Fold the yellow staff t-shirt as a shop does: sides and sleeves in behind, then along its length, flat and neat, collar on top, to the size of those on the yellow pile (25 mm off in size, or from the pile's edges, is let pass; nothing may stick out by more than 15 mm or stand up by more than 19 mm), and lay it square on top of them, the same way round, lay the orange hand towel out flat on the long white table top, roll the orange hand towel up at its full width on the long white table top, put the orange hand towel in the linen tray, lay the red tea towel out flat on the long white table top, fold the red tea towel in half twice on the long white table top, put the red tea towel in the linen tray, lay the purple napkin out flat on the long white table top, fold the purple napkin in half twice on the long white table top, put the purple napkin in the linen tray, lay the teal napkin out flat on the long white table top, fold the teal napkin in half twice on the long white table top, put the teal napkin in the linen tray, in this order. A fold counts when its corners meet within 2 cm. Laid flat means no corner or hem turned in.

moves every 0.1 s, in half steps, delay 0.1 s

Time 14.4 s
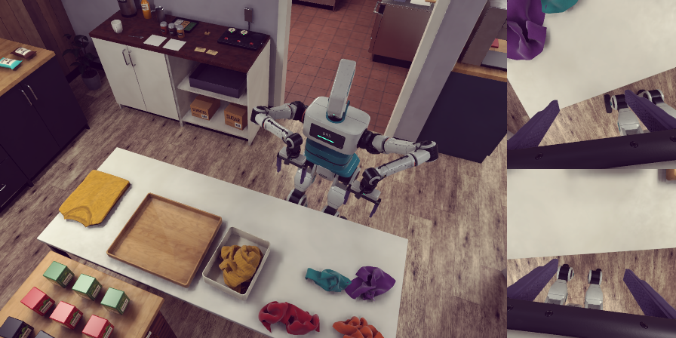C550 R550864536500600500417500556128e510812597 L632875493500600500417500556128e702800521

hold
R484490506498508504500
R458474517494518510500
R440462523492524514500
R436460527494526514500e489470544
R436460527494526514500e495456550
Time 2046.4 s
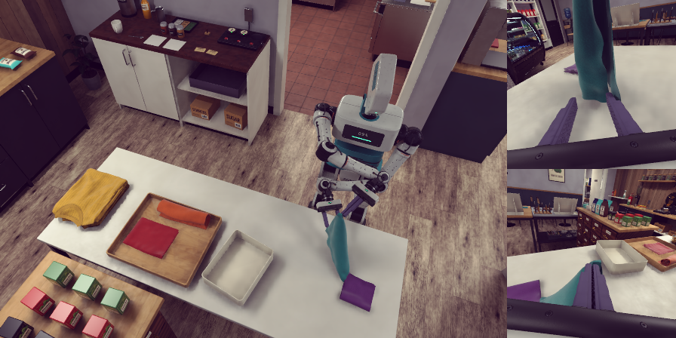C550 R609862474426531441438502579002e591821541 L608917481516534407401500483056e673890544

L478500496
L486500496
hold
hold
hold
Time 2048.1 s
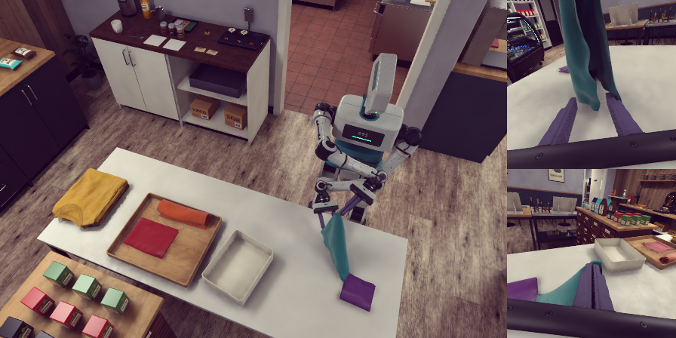C550 R608866478426531441438502579002e590818541 L605919480516534407401500483056e670888545

R498508510e500494502 L498504500
L500502500500500500497
hold
hold
L500500500500500500507
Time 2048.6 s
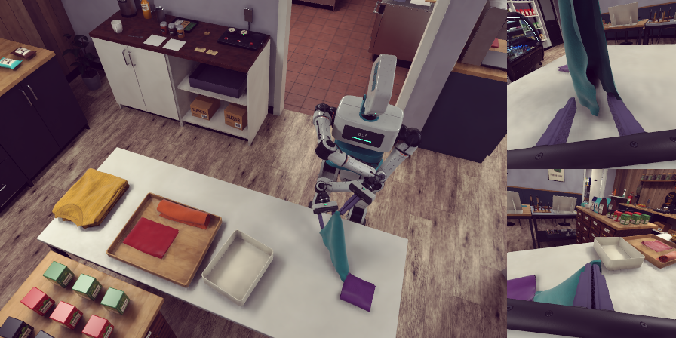C550 R607867480426531441438502579002e591818541 L604920480516534407401500483060e670890545

hold
hold
hold
hold
hold
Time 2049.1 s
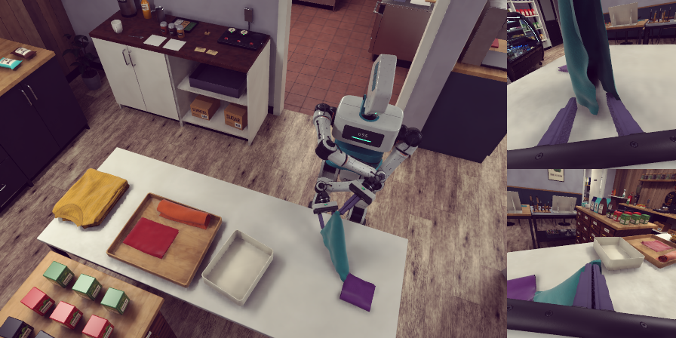C550 R607867480426531441438502579002e591818541 L604920480516534407401500483057e670890545

hold
hold
hold
hold
hold
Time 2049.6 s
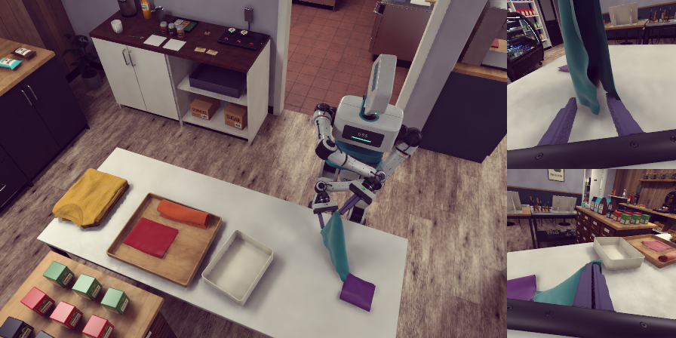C550 R607867480426531441438502579002e591818541 L604920480516534407401500483057e670890545

hold
hold
hold
hold
R500500500500498500500 L502500502500500500503e502486504
R512500502500492500500 L514500504500502500500
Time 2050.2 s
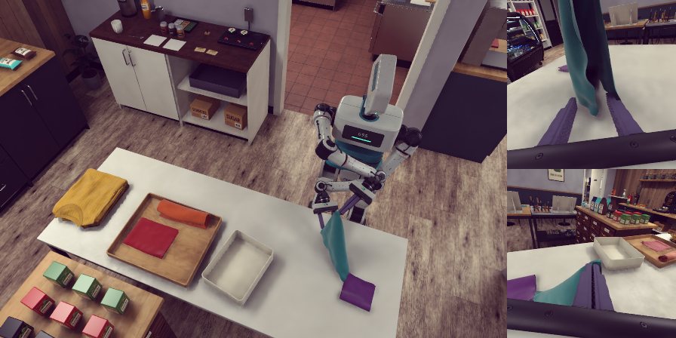C550 R607867480426531441438502579002e591817541 L605920480516534407401500483057e670889546

R524498504500488500500 L526500506500506500505
R530498501500484500500 L532500503500506498500
R530496499500484500500 L530498503500506500507
R528498502500484500500 L530498505498506500500
R530498501500484500500 L532500505498506500500
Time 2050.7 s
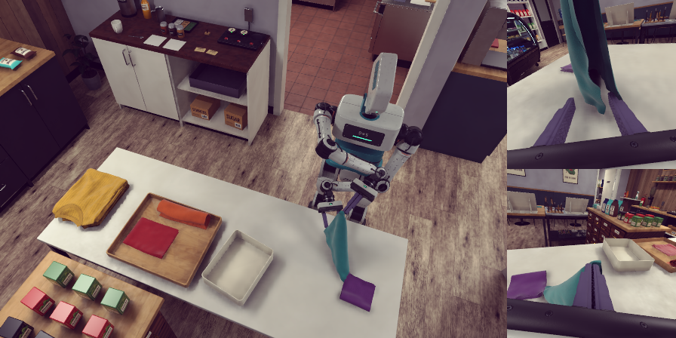C550 R614866480434531432429502570002e591815541 L612919482511534407401500488064e682893544

R530496501500484500500 L532500503500506500500
R530496501500484500500 L530500505500506500505
R528498502500484500500 L530500505500506500500
R528498502500482500500e502486502 L530498503500506500500
R528498498498482500500 L528500500500506498500
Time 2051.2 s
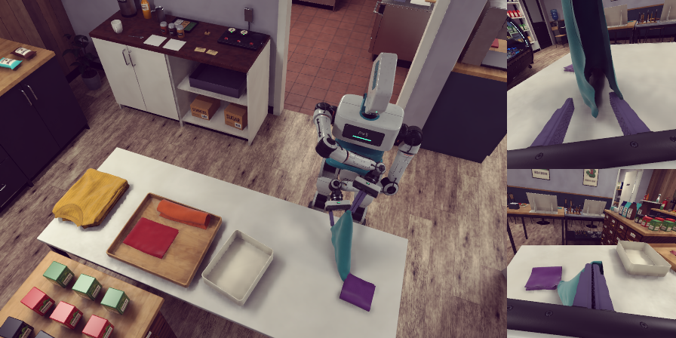C550 R622866481445531422419502558002e591813542 L620919483505534406400500495069e695896543

R526498496500482500500 L528500498498506498500
R526500496500482500500 L528500496498506500500
R526498496500482500500 L528500496500506500500e542500487
R526498496500482502500 L528500498500506500500e542498485
R526498496500482500500 L530500497500506500505
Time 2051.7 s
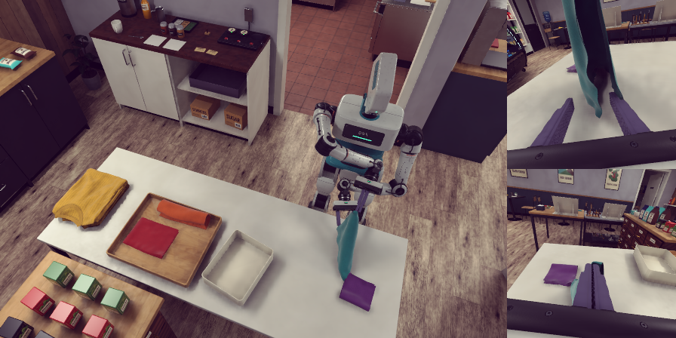C550 R630865480459531414410502543002e589811542 L628919483499534406400501501069e706896540

R526500496500482500500 L530502495500506500500
R524500496498482500500 L528500496500506500500
R526500496498480500500e494488504 L528500496500508500500
R524500498500482500500 L526500496500506500497
R516500500502490500500 L516500498500504500500
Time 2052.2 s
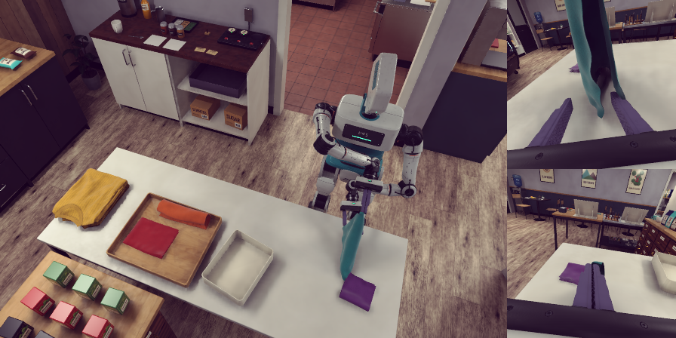C550 R637865479475529408404502527002e587808543 L636919482492534406400501508074e718895538

R504500500500496500500
hold
hold
hold
hold
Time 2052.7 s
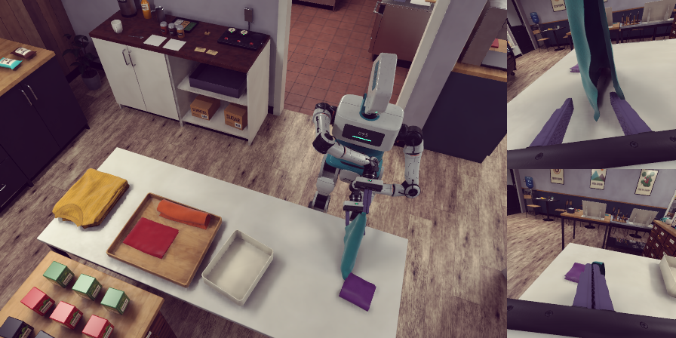C550 R638865479478530407403502524002e587808543 L637919481491534406400500510071e719895538

hold
hold
hold
hold
hold
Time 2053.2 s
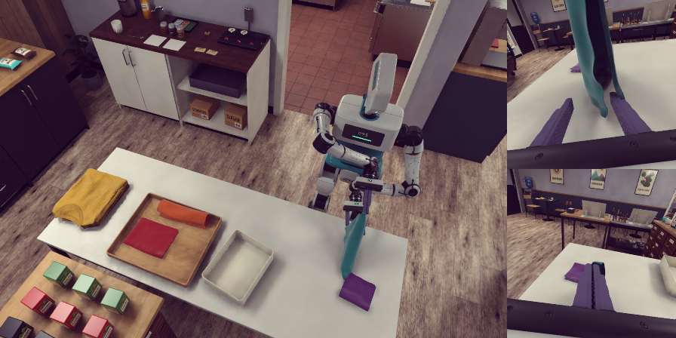C550 R638865479478530407403502524002e587808543 L637919481491534406400501510071e719895538

hold
hold
hold
hold
hold
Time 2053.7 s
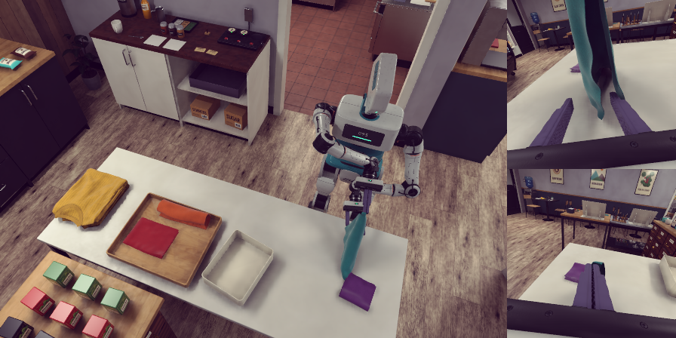C550 R638865479478530407403502524002e587808543 L637919481491534406400500510071e719895538

hold
hold
L496502502500490500500
L490504504502478500500
R500500500 L486504504504474500500
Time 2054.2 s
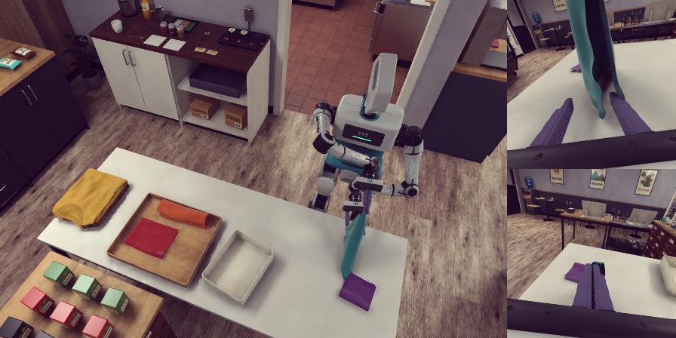C550 R638865479478530407403502524002e587808543 L637920482496534406400500504071e713897540

L488502504504474500503
L488502504504476500503
L488502504504476502503
L488502506504474502503e433500533
L486502506504474500497e431498543
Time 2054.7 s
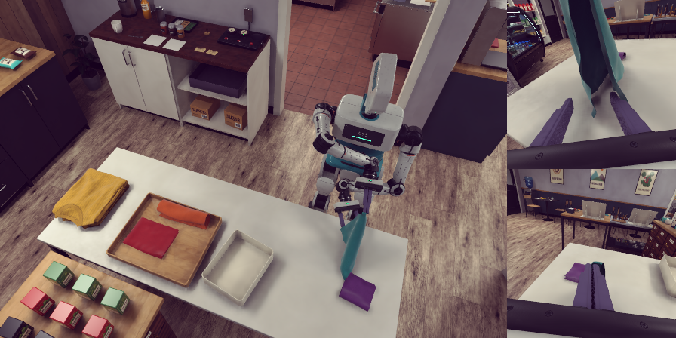C550 R638865479478530407403502524002e587808543 L633920482519538409402500480073e695898546

L488502504504476500500e437496539
R500500500 L492502498502480500500e446494527
L496502498500488500500e472492502
Le496492480
L500500500500500502500e504492474
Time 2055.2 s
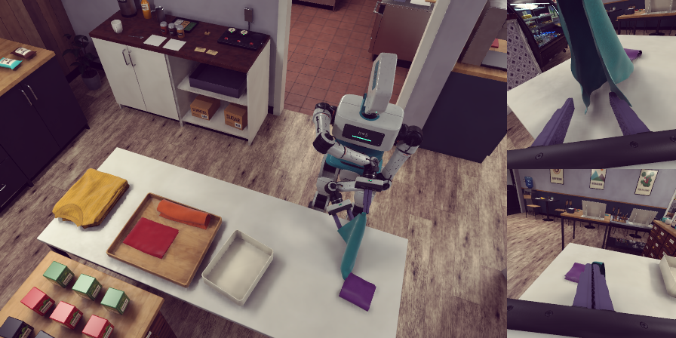C550 R638865479478530407403502524002e587808543 L630921483534539415407501463068e683896550

L498500498502492502500e482490492
L494502496504482502503e456484503
L492502498504478502503e446474493
L492500498504480502503e452470483
L496500498502486500503e472478478
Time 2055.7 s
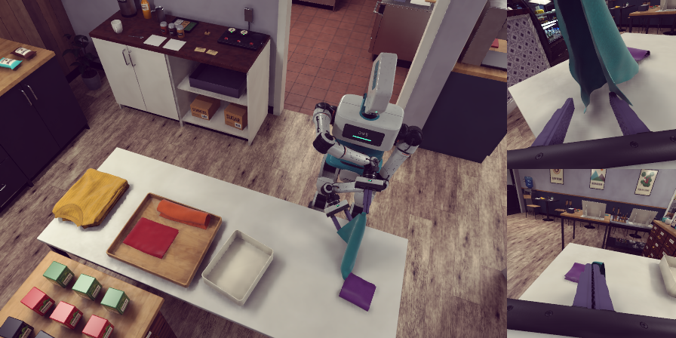C550 R638865479478530407403502524002e587808543 L629921482545542421413500451071e674890547

L498500500500496500495e492488476
L498500500500500500500e502490476
L498500498502492502500e484482484
L496502496504484502504e464472491
L494502498502486502500e468478495
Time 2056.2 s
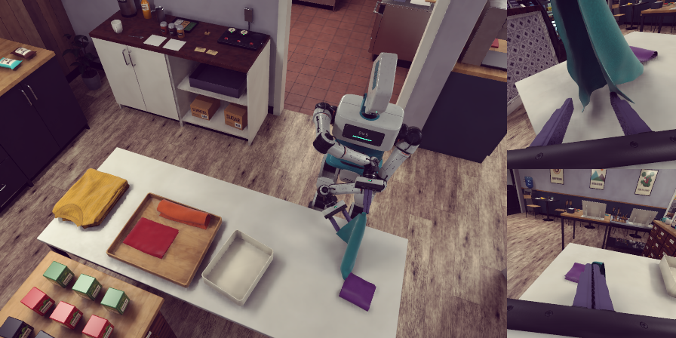C550 R638865479478530407403502524002e587808543 L629921481551543425417500444065e669885542

L498500500
hold
hold
hold
hold
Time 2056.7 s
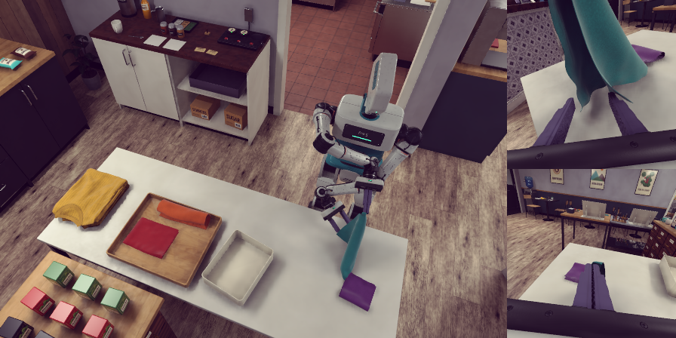C550 R638865479478530407403502524002e587808543 L628921481554543428420500440065e667884542

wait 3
L504502500500510498494
L510504500498520498487
L512506500496524498500
L510506502496524498480e558530503
L510506502496524498500e556530513
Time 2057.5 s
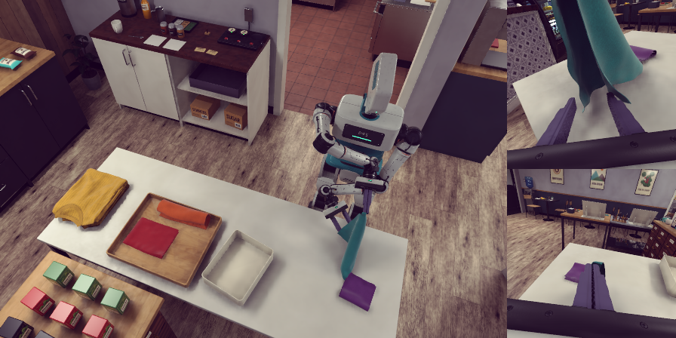C550 R638865479478530407403502524002e587808543 L630922482543542420412500453045e679891541

L510506502496524496490e556528517
L508506500496522498500e550524519
L508504498496518498490e544520519
L508504496496518498500e542514509
L506504496496516500500
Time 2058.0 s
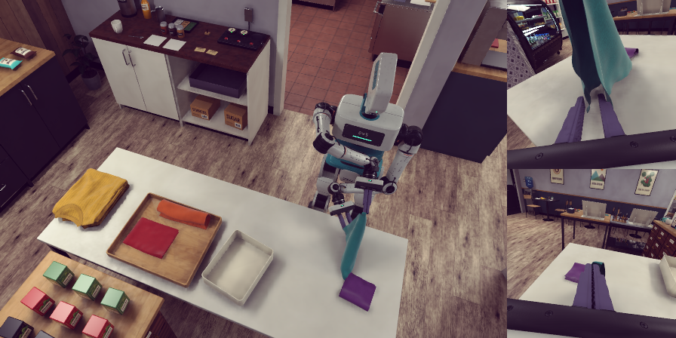C550 R638865479478530407403502524002e587808543 L632923482526538411404501472025e693897545

L504502498498510500500
hold
hold
hold
hold
hold
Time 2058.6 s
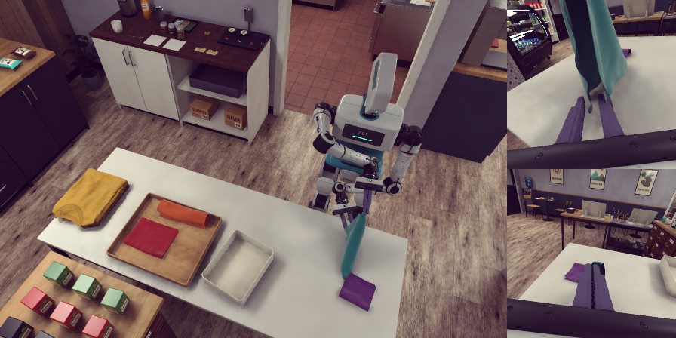C550 R638865479478530407403502524002e587808543 L633924482520537409402501478025e696897545

L504506492504502500500
L506510484508504502494
L504506488
hold
L500500500500500500504
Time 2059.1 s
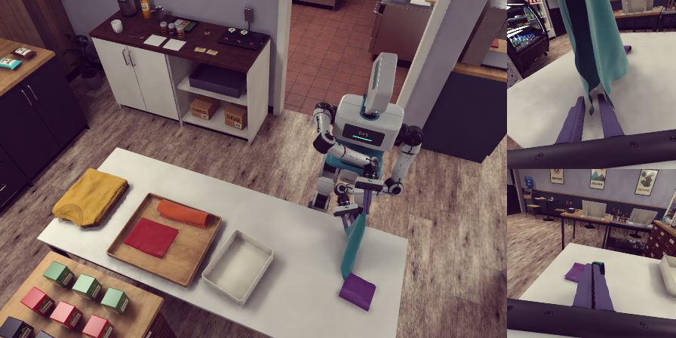C550 R638865479478530407403502524002e587808543 L634925479519541410402501480025e698897544

hold
hold
L500500500500500500493
hold
L500500500500500500496
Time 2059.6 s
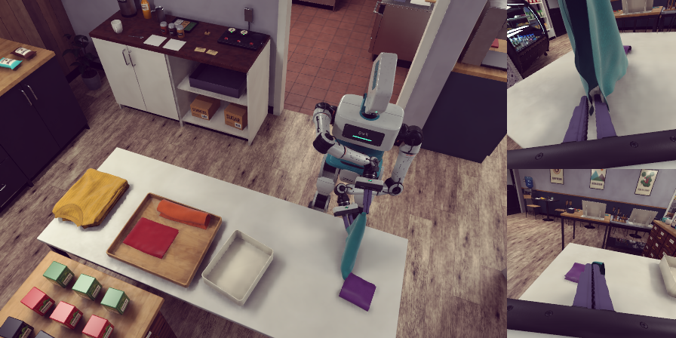C550 R638865479478530407403502524002e587808543 L634925479519541410402500480012e698897544

hold
L500500500500500500497
hold
L500500500500500500506
hold
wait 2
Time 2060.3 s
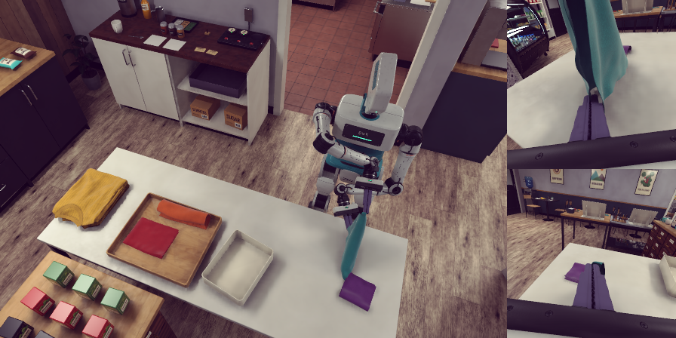C550 R638865479478530407403502524002e587808543 L634925479519541411402500480002e698897544

hold
hold
L500500500500500500495
hold
hold
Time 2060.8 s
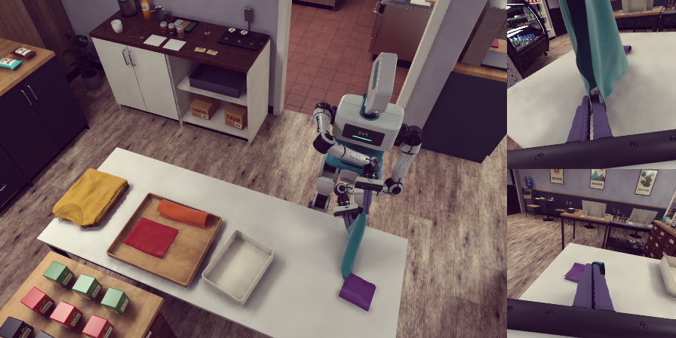C550 R638865479478530407403502524002e587808543 L634925479519541411402500480006e698897544

hold
hold
hold
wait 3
R484500498504504488500 L506496498502508492500
R468498499508506476500 L514492496506516482500
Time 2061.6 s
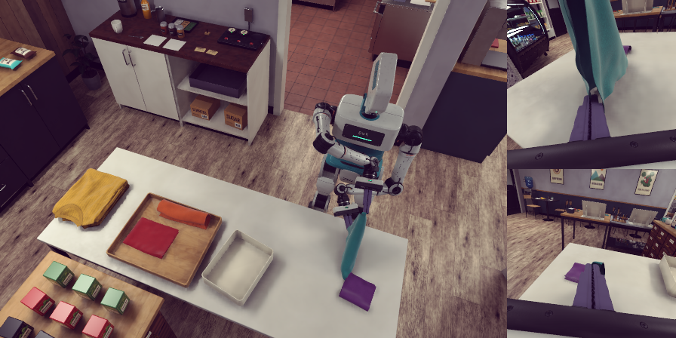C550 R637865478478531408403505525002e585808543 L634925479517541410402503482002e699897543

R464498499507504470500 L516490496508518480500
R464498499507506470500 L516488496508518480500
R466496499508506472500 L516490496508518480500
R466496499508506472500e442500521 L516490496508518480500
R466498499508506472500 L516490496506518480500
